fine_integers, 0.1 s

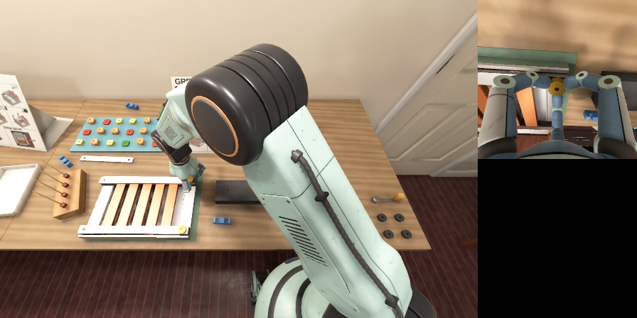R 361 388 44, -1 1 -100, -44 -90 0, 21, tips 0 -20 132, 16 9 132, -15 9 132. Base. Head 0 57. Camera 38 210 696, 54 0 -84, 0 -100 0
36120,38760,4385,-30548,7171,132,2086,0,-1960,13158,1592,936,13154,-1492,859,13151,0,0,0,13,10016

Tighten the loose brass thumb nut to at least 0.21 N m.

36219,38860,4585,-30670,6637,133,579,0,-1560,12958,1092,536,12854,-992,359,12851,-2,16,-1,17,10013
